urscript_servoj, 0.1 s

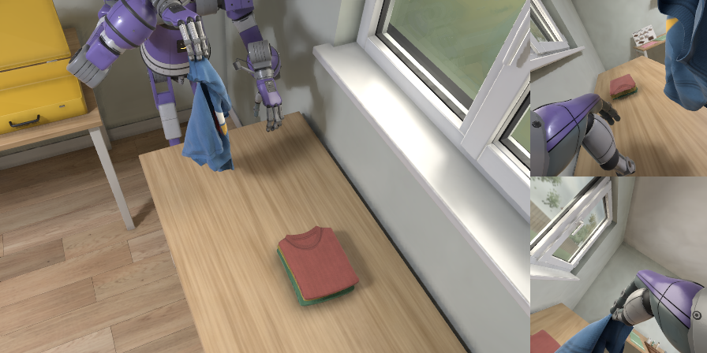R joints 112 32 -46 119 33 -93 53, 546 -70 1350, 69 10 -72, 71 11 69, 0, tips 14 45 124, 22 51 126, 3 51 127, -13 47 121. L joints 45 16 -14 131 14 -105 36, 482 137 993, 11 -19 -98, -99 -14 -8, 72, tips 15 -4 124, 21 -90 126, 4 -91 125, -12 -91 122. Torso joints 455. Base. Camera 1459 -315 2013, -57 27 -77, 40 92 3
servoj([1.9517, 0.5569, -0.8071, 2.0855, 0.5741, -1.6205, 0.9240]) # right
rq_move(255) # right
set_thumb([0.014, 0.045, 0.124]) # right
set_index([0.022, 0.051, 0.126]) # right
set_middle([0.003, 0.051, 0.127]) # right
set_ring([-0.013, 0.047, 0.121]) # right
servoj([0.7869, 0.2872, -0.2369, 2.2823, 0.2450, -1.8252, 0.6232]) # left
rq_move(64) # left
set_thumb([0.015, -0.004, 0.124]) # left
set_index([0.021, -0.090, 0.126]) # left
set_middle([0.004, -0.091, 0.125]) # left
set_ring([-0.012, -0.091, 0.122]) # left
set_torso([0.455])
set_base([0.000, 0.000, 0.0000])

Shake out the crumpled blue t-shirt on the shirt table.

servoj([1.9631, 0.5262, -0.8426, 2.0402, 0.5115, -1.6345, 0.9334]) # right
set_thumb([0.021, 0.080, 0.103]) # right
set_index([0.018, 0.028, 0.114]) # right
set_middle([0.005, 0.038, 0.119]) # right
set_ring([-0.013, 0.048, 0.122]) # right
servoj([0.7355, 0.2574, -0.2006, 2.3131, 0.2196, -1.7644, 0.6796]) # left
rq_move(81) # left
set_thumb([0.015, -0.006, 0.124]) # left
set_index([0.021, -0.089, 0.126]) # left
set_middle([0.004, -0.090, 0.125]) # left
set_ring([-0.012, -0.090, 0.122]) # left
